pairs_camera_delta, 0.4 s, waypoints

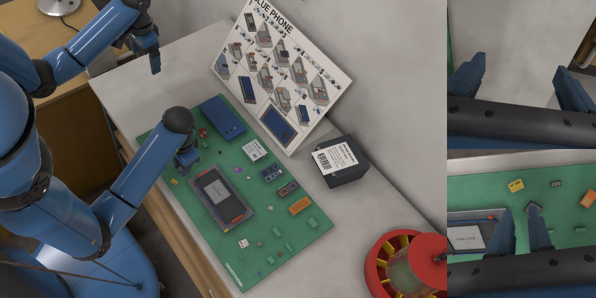R -115 51 1135, -5 51 86, -66 -67 35, 22. L -234 -272 1229, -5 49 87, -63 -69 36, 94. Base. Camera 1069, 6 -50 -86

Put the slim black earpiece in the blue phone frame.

R: position x=-47 y=-17 z=+32 rotation rx=+0.4 ry=-0.8 rz=-0.1 | L: position x=+0 y=+0 z=+0 | base forward=+0 left=+0 turn_left=+0.0
